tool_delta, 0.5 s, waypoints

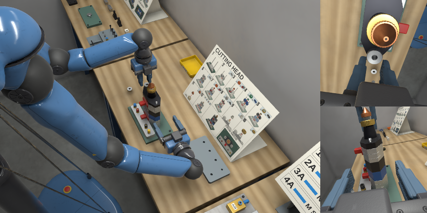R 23 960 666, -43 1 90, 90 0 43, 76. L -63 902 844, 0 100 -1, -90 0 -43, 28. Base. Camera 1105, 0 79 62, 100 0 0

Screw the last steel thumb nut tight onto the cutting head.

R500500499500500500500 L519499501501499484472 B500500500
